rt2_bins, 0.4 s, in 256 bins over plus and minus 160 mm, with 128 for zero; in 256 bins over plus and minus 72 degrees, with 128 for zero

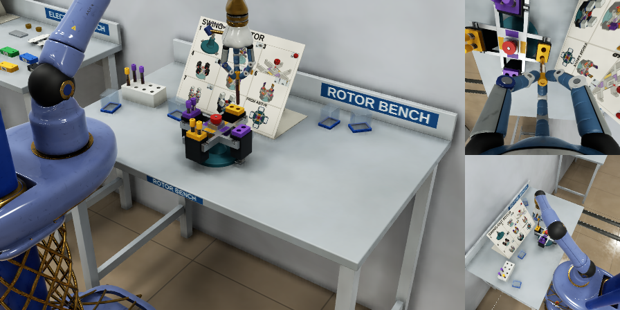R 511 -248 230, 1 0 -100, 94 -35 1, 11, tips 0 -13 146, 12 7 146, -12 7 146. Base. Camera -783 -1144 943, 69 49 -53, 57 -82 -1

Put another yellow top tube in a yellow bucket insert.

0 128 127 123 128 129 128 255 128 128 128 128 128 128 128 128 128 128 128 128
